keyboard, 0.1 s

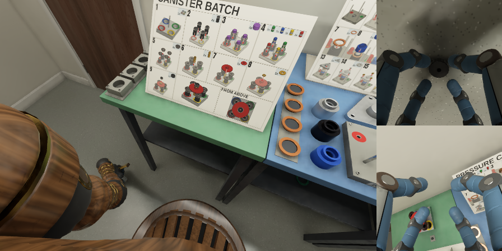R 459 -41 525, 23 64 73, -1 75 -66, 60, tips 0 -40 179, 39 0 178, 0 40 179, -39 0 179. L -515 1239 379, 0 100 0, 96 0 -29, 48, tips 0 34 179, 33 0 179, 0 -34 179, -34 0 179. Base. Camera 1276, 0 82 57, 100 0 0

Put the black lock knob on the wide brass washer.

L> f6 x1
